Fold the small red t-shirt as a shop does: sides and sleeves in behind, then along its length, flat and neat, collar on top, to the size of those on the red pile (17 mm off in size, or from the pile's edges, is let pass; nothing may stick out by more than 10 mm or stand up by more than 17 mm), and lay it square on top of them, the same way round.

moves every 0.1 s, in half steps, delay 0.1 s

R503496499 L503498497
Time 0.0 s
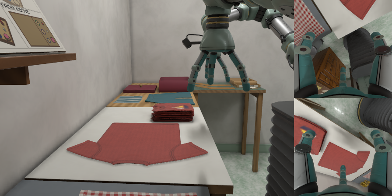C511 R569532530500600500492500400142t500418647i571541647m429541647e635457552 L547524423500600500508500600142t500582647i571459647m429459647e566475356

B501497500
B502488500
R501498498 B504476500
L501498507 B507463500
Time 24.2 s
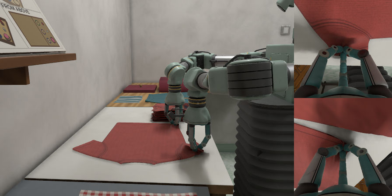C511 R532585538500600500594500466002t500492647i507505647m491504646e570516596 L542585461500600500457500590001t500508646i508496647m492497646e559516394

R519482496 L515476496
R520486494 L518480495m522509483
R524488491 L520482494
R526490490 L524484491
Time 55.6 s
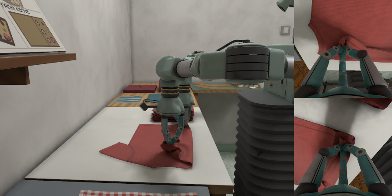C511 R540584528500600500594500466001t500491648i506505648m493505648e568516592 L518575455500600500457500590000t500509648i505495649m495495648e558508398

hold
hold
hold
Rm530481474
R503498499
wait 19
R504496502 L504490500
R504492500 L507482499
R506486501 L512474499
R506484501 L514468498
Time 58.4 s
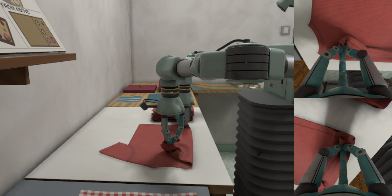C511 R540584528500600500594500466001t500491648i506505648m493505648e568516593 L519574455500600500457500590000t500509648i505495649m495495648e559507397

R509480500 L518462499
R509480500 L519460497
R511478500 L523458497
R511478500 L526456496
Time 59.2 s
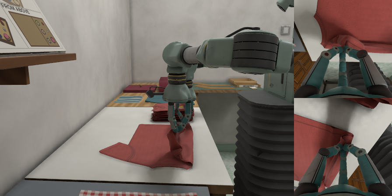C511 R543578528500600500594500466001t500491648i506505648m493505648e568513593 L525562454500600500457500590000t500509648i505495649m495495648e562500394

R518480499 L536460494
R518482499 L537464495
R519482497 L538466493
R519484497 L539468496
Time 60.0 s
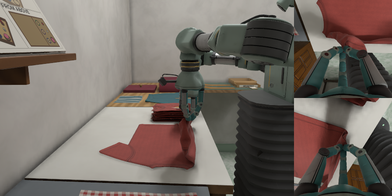C511 R548574527500600500594500466001t500491648i506505648m493505648e569510594 L535553452500600500457500590000t500509648i505495649m495495648e566495389

hold
hold
hold
hold
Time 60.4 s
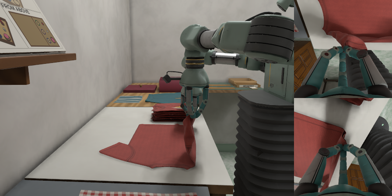C511 R549573527500600500594500466001t500491648i506505648m493505648e569510594 L538551452500600500457500590000t500509648i505495649m495495648e567494388

hold
hold
hold
hold
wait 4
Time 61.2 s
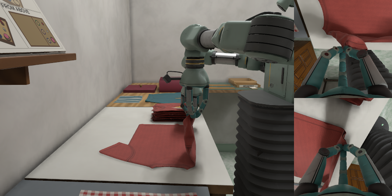C511 R549573527500600500594500466001t500491648i506505648m493505648e569510594 L538551452500600500457500590000t500509648i505495649m495495648e567494388

hold
hold
hold
hold
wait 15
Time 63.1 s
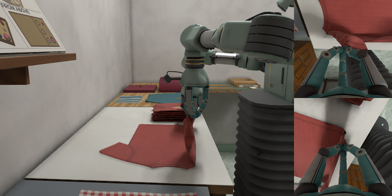C511 R549573527500600500594500466001t500491648i506505648m493505648e569510594 L538551452500600500457500590000t500509648i505495649m495495648e567494388

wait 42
R504498500 L511496500
R509498500 L517492501
R513500499 L529490500
R515500500 L533488499
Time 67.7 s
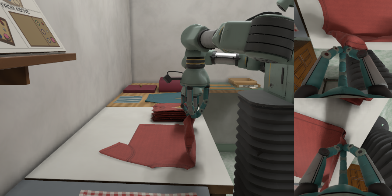C511 R549573527500600500594500466001t500491648i506505648m493506648e569510594 L539551452500600500457500590000t500509648i505495649m495495648e567494388

R515500500 L538486499
R516500498 L538486499
R516500498 L535486500
R513498499 L530490500
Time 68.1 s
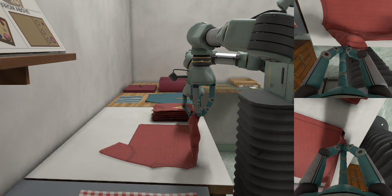C511 R551574527500600500594500466001t500491648i506505648m493506648e569510595 L544549452500600500457500590000t500509648i505495649m495495648e569493386

R508498501501498498500 L522492501501498498500
R504498502500498496500 L513494501499494497500
R502498501499496493500 L504496502499490497500
R499498502497494492500 L499498502497488497500
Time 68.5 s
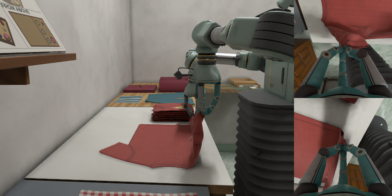C511 R553574527501600500594499467001t500491648i506505648m493506648e569510595 L547548452500600500456500590000t500509648i505495649m495495648e569493386

R497498501497494492500 L495498502498486495500
R497498501498494490500 L495500502498484495500
R497498501498492490500 L493500501498482495500
R497498501499492488500 L490500502498482495500
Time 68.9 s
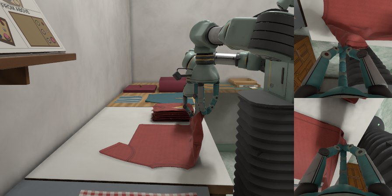C511 R552574527505600499595495469001t500491648i506505648m493506648e569511595 L546549452503600499450502587000t500509648i505495649m495495648e568493386

R497498503497492488500 L488500503498480495500
R495498502497492488500 L485500504498478495500
R495498502495490487500 L483500503496478494500
R493498501495490487500 L479502504496476494500
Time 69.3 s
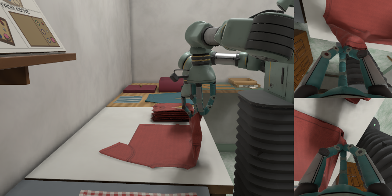C511 R551574527512599498596488474001t500491648i506505648m493506648e569511594 L544549452506600499440505580000t500509648i505495649m495495648e567493389

R495498502496490485500 L476502505497476492500
R492498503498490486500 L473502506497474492500
R492500503497490483500 L472504505497474492500
R492498503497490483500 L470506504497474492500
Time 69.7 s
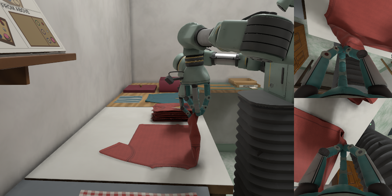C511 R550574527520598496596480480001t500491648i506505648m493506648e568511593 L540550453511599498431509571000t500509648i505495649m495495648e565494391

R493500501495490482500 L467510505497474492500
R493500501495492482500 L462516507495474491500
R492502503495494482500 L455528508493474490500
R492502503495494482500 L448538509493474490500
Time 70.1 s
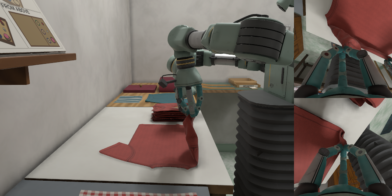C511 R549574527528596495595471484001t500491648i505505648m493506648e567511591 L536551454515599498423513562000t500509648i506495649m495495648e563495394

R491504505495494482500 L444546508493474490500
R492504503496494481500 L444550508493476490500
R490506502496496481500 L447550507494482493500
R490506502496496481500t500527483 L451548507497492497500
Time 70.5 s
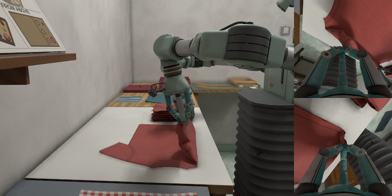C511 R548575528538592494592462488001t500491648i505505648m493506648e566512589 L527558455521598497416520551000t500509648i506495649m495495648e558498401

R490508502495496482500 L456546506500502500500
R490508502497494483500 L459546508502510501500
R490510502496496485500 L462544507504514502500
R490510502498498486500 L464544506504514502500
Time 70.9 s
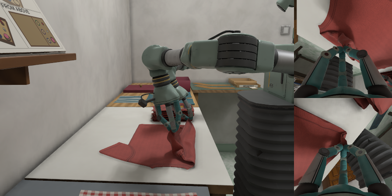C511 R546576528548587493587452492001t500492648i505505648m493506648e564514584 L519566456523597497416522550000t500508648i506495649m495495648e554503408

R490510502499502487500 L467542505503514503500
R490512502501504487500 L470542504503514503500
R488516501503506488500 L473540506503514503500
R488518501503506488500 L476536505504512502500
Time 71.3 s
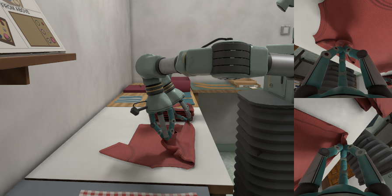C511 R544578528554584492583445491001t500492648i505505648m493506648e562515581 L513573457522597496420520556000t500509648i506495649m495495648e552507412

R488518503504506491500 L479534504504510502500
R490518502504506491500 L481532503504510502500
R490516502503506493500 L484528502503508503500
R493514501503504493500 L488526503501508503500
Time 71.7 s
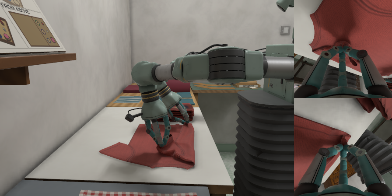C511 R542581529559581492580441488001t500492648i505505648m493506648e561517577 L510579457521598497423519561000t500509648i506495649m495495648e551511414

L492516503
R500504500
hold
hold
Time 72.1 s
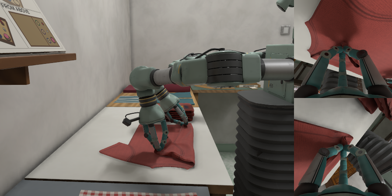C511 R541583529561579492578439486001t500492648i505505648m493506648e560518575 L508582458520598497425518563000t500509648i506495649m495495648e551512416

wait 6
L504500500i469519473
Rt500522486i476483479m525484479 L507500499t500478486i474517478m525517479
R502496501t500508493i491492491m510492490 L509502500t500493493i491507490m508507490
Rt500494498i506501498m495501497 L509502500t500508497i508497497m492498497
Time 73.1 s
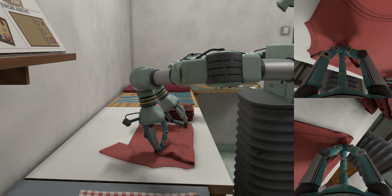C511 R541583529561579492578439486001t500491648i505506648m493506648e560518575 L508582458520598497425518563000t500509648i506495649m495495648e551512415

R502494501t500491499i510504499m491503499 Lt500511499i512495498m487495499
R502494501t500490500i512504500m490504500 Lt500512501i513494500m486494501
R499492502i508504501 L502496501t500507501m491496501
R497492501t500498500i503501501m497501501 L500494500t500502500i503498500m497499500
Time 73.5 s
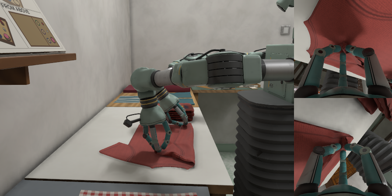C511 R541583529561579492578439486018t500482646i515508646m485508646e560518575 L509583457520598497425518563023t500520646i516491646m484490646e551513415

R497492503t500501500 L497492501t500499500
R493494501m501500500 L496492500i499500500m501500500
R483494503m501500500 L493492501
R474494504 L488490503
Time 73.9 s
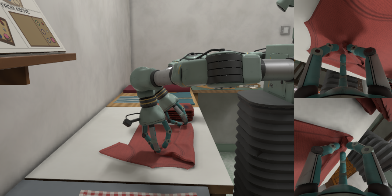C511 R540582529561579492578439486021t500482646i516509647m484509647e560517574 L508582458520598497425518563025t500520646i518490646m482490646e551512416

R463492505 L483488503
R460490506499502502500 L479486504
R460488506500502509500 L476484505
R466486507501500518500 L474482504
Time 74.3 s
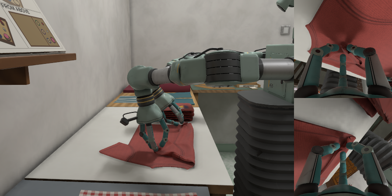C511 R534581530560579492578439486020t500482646i516509647m484509647e558516568 L505581458520598497425518563024t500520646i518490646m483490646e550512419

R471482507504500526500 L476478505502500505500
R473476506504500530500 L477474503502500510500
R476472505505500533500 L479470502503500512500
R479468504505500533500 L481466498502500514500
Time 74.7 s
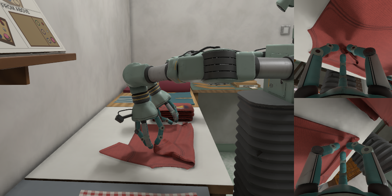C511 R528579531550586493585449485020t500482646i516509647m484509647e559513571 L501578459518598498424515563024t500520646i518490646m483490646e549510421

R481464503505500533500 L484464497502500516500
R483462503505500533500 L485462495502500516500
R488458503503500532500 L486460496502500516500
R492458503504500530500 L489458495502500514500
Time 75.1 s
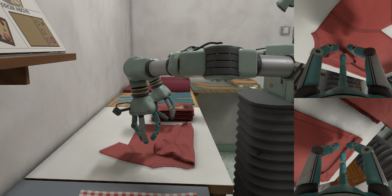C511 R524574531535594495592465484020t500482646i516509647m484509647e561508576 L497573458510599499423509564024t500520646i518490646m483490646e550507419

R495458502503500528500 L494460495502500514500
R497462501504500526500 L496462494501500512500
R500466500503500523500 L498466495501500512500
R503470499503500519500 L498470495500500509500
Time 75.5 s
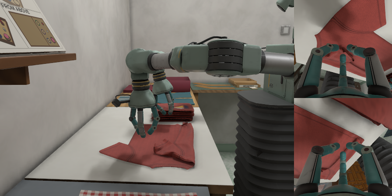C511 R523569532522598497596478483020t500482646i516509647m484509647e563504580 L496568458504600500423503564024t500520646i518490646m483490646e551504416

R503478499 L500480496
R503486499
hold
R502496501499500502500
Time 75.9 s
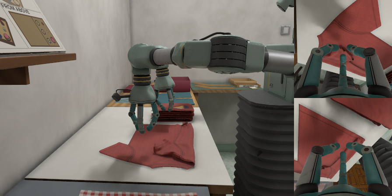C511 R523565531514599498598486483020t500482646i516509647m484509647e564502583 L495565457500600500423500564024t500520646i518490646m483490646e552502414

hold
hold
hold
R513500499502502501500t500504500i496498500m504498500
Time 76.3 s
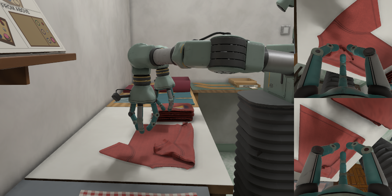C511 R523565531513599498598487483020t500482646i516509647m484509647e564502583 L495565457500600500423500564024t500520646i518490646m483490646e552502414

R523502497501504503500i495497500m505497500
R535506496502508505500t500505500i495497500
R542508495501508507500t500505500i495497499m505497499
R551510494500510509500t500505500
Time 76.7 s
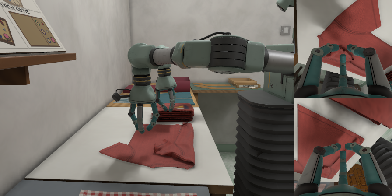C511 R525566531512599498597488481012t500486646i512507647m488507647e565502585 L495565457500600500423500564024t500520646i518490646m483490646e552502414

R555514494502512510500t500505498i492496496m508496496
R560516494502512510500t500501500i499499500m501499500
R562520493502514510500t500505498i494497497m506497497
R564522494501514512500t500499501i502501501m498501501
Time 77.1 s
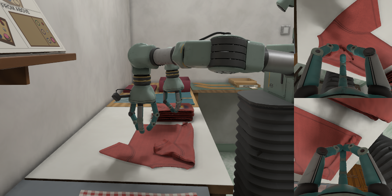C511 R533569530506600499597494475002t500491646i508504646m493504645e568504591 L495565457500600500423500564024t500520646i518490646m483490646e552502414

R566524494501514512500t500504498i495497497m505497497
R568526495502510510500t500499501i501501501m499501501
R568526495
R565528496
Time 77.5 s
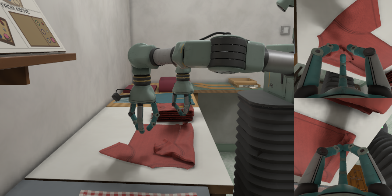C511 R542572529501600500595499469000t500492646i507504645m493504645e569507594 L495565457500600500423500564024t500520646i518490646m483490646e552502414

R561530496
R549530498
R537530501
R521530503
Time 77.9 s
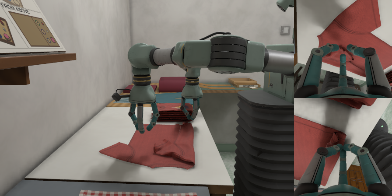C511 R551577529500600500595500468003t500491647i508505646m492505646e570510596 L495565457500600500423500564024t500520646i518490646m483490646e552502414

R506528505
R498520505
R491510505
R487502505
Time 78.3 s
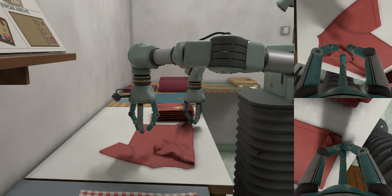C511 R553582529500600500595500468003t500491647i508505646m492505646e570513597 L495565457500600500423500564024t500520646i518490646m483490646e552502414

R484500506
R481498509
R478498510
R476498509
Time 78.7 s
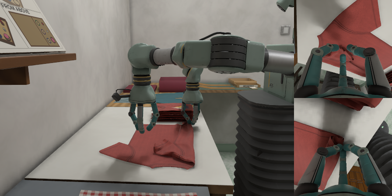C511 R550582531500600500595500468003t500491647i508505646m492505646e570513597 L495565457500600500423500564024t500520646i518490646m483490646e552502414

R474500510
R472500509
R472500509
R472500509
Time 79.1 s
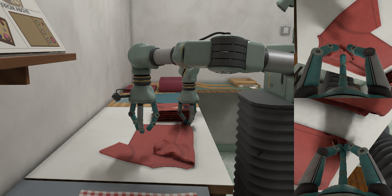C511 R546582532500600500595500468003t500491647i508505646m492505646e570513597 L495565457500600500423500564024t500520646i518490646m483490646e552502414

R472502509
R474504510
R474504510
R479504508
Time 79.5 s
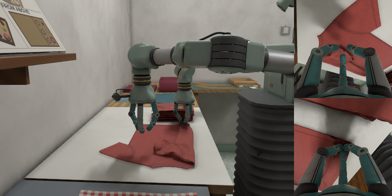C511 R541583533500600500595500468003t500491647i508505646m492505646e570514597 L495565457500600500423500564024t500520646i518490646m483490646e552502414

R480504506
R484506506
R487504505
R490494502
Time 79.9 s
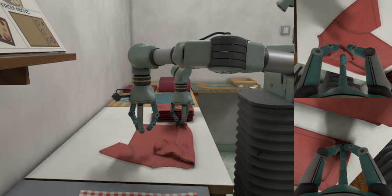C511 R538584535500600500595500468003t500491647i508505646m492505646e570514596 L495565457500600500423500564024t500520646i518490646m483490646e552502414

R493478501
R493462501
R491450500
R487444501
